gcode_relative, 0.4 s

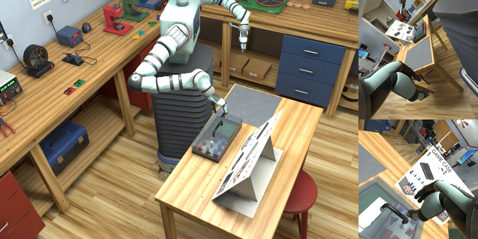R 267 -474 189, 0 0 -100, 93 -37 0, 30, tips 13 18 105, 18 61 105, 4 61 105. L 324 159 143, 0 0 -100, -24 97 0, 16, tips 13 -19 105, 12 -59 105, 5 -36 62. Base. Camera 407 -1690 1320, -20 70 -69, 98 21 -6

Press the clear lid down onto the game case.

M2
